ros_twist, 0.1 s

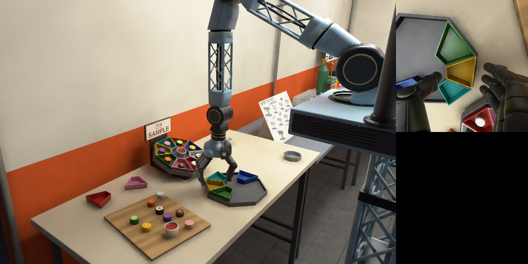R 520 106 69, 2 2 -100, 67 74 3, 91, tips 0 -58 176, 30 56 178, 0 56 178, -30 56 178. Camera -190 1100 717, 59 -73 -34, -77 -64 1

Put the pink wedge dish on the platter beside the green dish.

twist: {linear: {x: 0.044, y: 0.078, z: 0.076}, angular: {x: 0.01, y: -0.02, z: 0.41}}
gripper: {position: 0.095}
thumb: {thumb_x: 0.000, thumb_y: 0.000, thumb_z: 0.000}
index: {index_x: 0.000, index_y: 0.000, index_z: 0.000}
middle: {middle_x: 0.000, middle_y: 0.000, middle_z: 0.000}
ring: {ring_x: 0.000, ring_y: 0.000, ring_z: 0.000}
